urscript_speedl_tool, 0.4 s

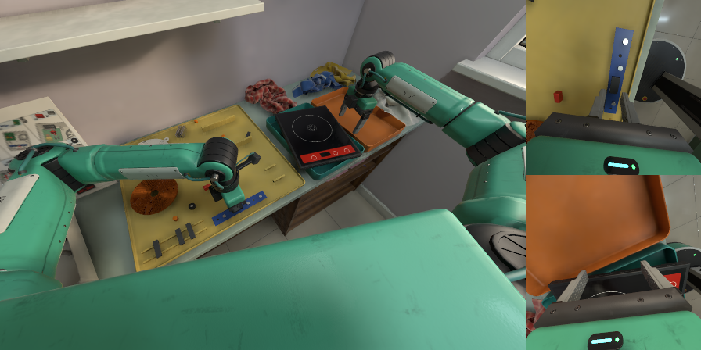R 348 474 574, 0 100 0, 26 0 -96, 100. L -92 492 224, -1 100 -1, 50 0 -87, 28. Base. Camera 1358, 0 83 55, 100 0 0

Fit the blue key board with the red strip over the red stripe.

speedl(in_tool([0.000, 0.000, 0.000, 0.00, 0.00, 0.00]), a=5) # right
rq_move(23) # right
speedl(in_tool([0.013, 0.007, 0.039, 0.00, 0.00, 0.00]), a=5) # left
rq_move(190) # left
set_base([0.000, 0.000, 0.000])
